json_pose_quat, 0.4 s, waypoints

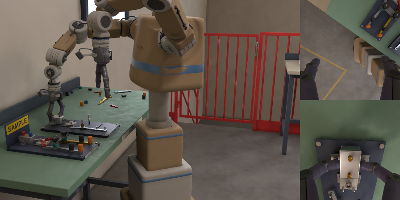R 461 -178 895, 0 1 -100, -59 -80 -1, 33, tips 0 -25 130, 0 24 130. L 338 316 1152, 0 0 -100, 0 -100 0, 126, tips 0 75 146, 0 -74 147. Base. Camera 609 1573 1472, -32 -91 -27, -94 34 0
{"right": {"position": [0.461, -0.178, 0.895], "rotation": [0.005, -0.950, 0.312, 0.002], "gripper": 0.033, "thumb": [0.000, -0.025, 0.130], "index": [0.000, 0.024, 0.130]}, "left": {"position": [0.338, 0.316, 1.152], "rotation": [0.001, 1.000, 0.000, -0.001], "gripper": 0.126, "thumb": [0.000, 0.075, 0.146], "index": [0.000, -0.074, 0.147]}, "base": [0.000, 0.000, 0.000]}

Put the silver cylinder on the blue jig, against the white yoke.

{"right": {"position": [0.461, -0.178, 0.887], "rotation": [0.000, -0.950, 0.311, -0.002], "gripper": 0.019, "thumb": [0.000, -0.020, 0.127], "index": [0.000, 0.016, 0.126]}, "left": {"rotation": [0.000, 1.000, -0.001, 0.000]}, "base": [0.000, 0.000, 0.001]}
